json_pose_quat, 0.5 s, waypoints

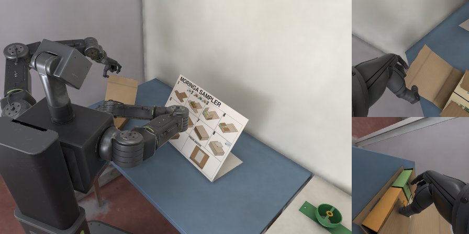R 415 120 850, 59 3 -81, -4 100 1, 45, tips 11 1 104, 13 81 105, 5 37 63, -8 34 56, -18 33 50. L 581 154 999, -3 1 -100, -94 33 3, 32, tips 12 -9 91, 13 -70 92, 5 -36 63, -8 -34 54, -18 -33 49. Base. Camera -468 -543 1709, 75 25 -62, 35 -94 4
{"right": {"position": [0.415, 0.120, 0.850], "rotation": [0.311, -0.016, 0.950, 0.010], "gripper": 0.045, "thumb": [0.011, 0.001, 0.104], "index": [0.013, 0.081, 0.105], "middle": [0.005, 0.037, 0.063], "ring": [-0.008, 0.034, 0.056], "little": [-0.018, 0.033, 0.050]}, "left": {"position": [0.581, 0.154, 0.999], "rotation": [0.009, 0.581, -0.814, -0.015], "gripper": 0.032, "thumb": [0.012, -0.009, 0.091], "index": [0.013, -0.070, 0.092], "middle": [0.005, -0.036, 0.063], "ring": [-0.008, -0.034, 0.054], "little": [-0.018, -0.033, 0.049]}, "base": [0.000, 0.000, 0.000]}

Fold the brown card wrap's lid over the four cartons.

{"right": {"position": [0.417, 0.119, 0.840], "rotation": [0.306, -0.016, 0.952, 0.005], "gripper": 0.030, "thumb": [0.021, 0.006, 0.105], "index": [0.018, 0.077, 0.106], "ring": [-0.009, 0.034, 0.056]}, "left": {"position": [0.605, 0.184, 0.994], "rotation": [0.011, 0.464, -0.886, -0.019], "ring": [-0.008, -0.033, 0.056]}}
